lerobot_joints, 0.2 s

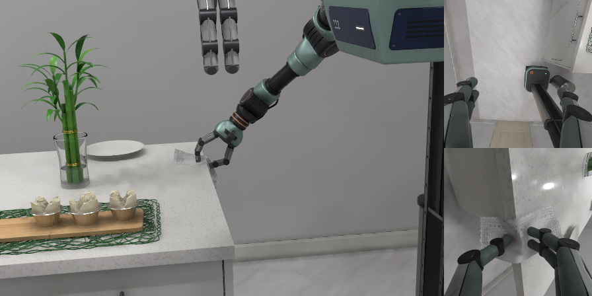R joints -27 58 55 140 -27 -85, 346 -694 908, 67 -4 -75, 74 -4 67, 24, tips 0 -19 144, 12 23 146, -12 23 146. L joints -6 142 117 -43 63 -72, 411 361 1341, 0 0 -100, 0 -100 0, 126, tips 0 75 145, 12 -74 147, -12 -74 147. Torso joints 903. Camera 485 1097 1415, -10 -96 -25, -99 12 -4
{"right_j1.pos": -26.7, "right_j2.pos": 58.3, "right_j3.pos": 55.2, "right_j4.pos": 139.8, "right_j5.pos": -26.8, "right_j6.pos": -84.9, "right_grip.pos": 19, "right_thumb_x.pos": 0.0, "right_thumb_y.pos": -18.5, "right_thumb_z.pos": 144.2, "right_index_x.pos": 11.5, "right_index_y.pos": 22.8, "right_index_z.pos": 145.9, "right_middle_x.pos": -11.5, "right_middle_y.pos": 23.2, "right_middle_z.pos": 146.0, "left_j1.pos": -6.4, "left_j2.pos": 142.3, "left_j3.pos": 117.3, "left_j4.pos": -43.2, "left_j5.pos": 62.7, "left_j6.pos": -71.6, "left_grip.pos": 100, "left_thumb_x.pos": 0.0, "left_thumb_y.pos": 75.1, "left_thumb_z.pos": 145.4, "left_index_x.pos": 11.5, "left_index_y.pos": -74.1, "left_index_z.pos": 146.5, "left_middle_x.pos": -11.5, "left_middle_y.pos": -74.1, "left_middle_z.pos": 146.5, "t1.pos": 902.9}

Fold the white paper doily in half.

{"right_j1.pos": -27.0, "right_j2.pos": 58.4, "right_j3.pos": 55.1, "right_j4.pos": 140.9, "right_j5.pos": -27.2, "right_j6.pos": -85.5, "right_grip.pos": 5, "right_thumb_x.pos": 0.0, "right_thumb_y.pos": -14.8, "right_thumb_z.pos": 143.3, "right_index_x.pos": 11.5, "right_index_y.pos": 19.3, "right_index_z.pos": 145.1, "right_middle_x.pos": -11.5, "right_middle_y.pos": 19.0, "right_middle_z.pos": 145.1, "left_j1.pos": -6.5, "left_j2.pos": 142.4, "left_j3.pos": 117.3, "left_j4.pos": -43.1, "left_j5.pos": 62.6, "left_j6.pos": -71.6, "left_grip.pos": 100, "left_thumb_x.pos": 0.0, "left_thumb_y.pos": 75.2, "left_thumb_z.pos": 145.4, "left_index_x.pos": 11.5, "left_index_y.pos": -74.1, "left_index_z.pos": 146.5, "left_middle_x.pos": -11.5, "left_middle_y.pos": -74.1, "left_middle_z.pos": 146.5, "t1.pos": 902.9}
